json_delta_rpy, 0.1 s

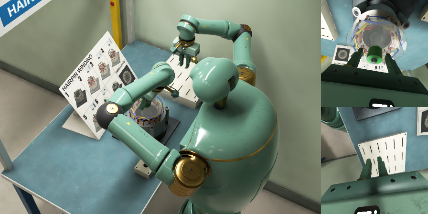R 352 -331 228, 0 0 -100, 100 0 0, 18. L 404 -82 190, 37 -1 -93, 0 100 -1, 64. Base. Camera -148 823 1334, 31 -59 -74, -87 -49 2

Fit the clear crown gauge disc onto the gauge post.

{"left": {"position": {"x": -3.4, "y": 1.1, "z": 15.9}, "grip": 0.91}}
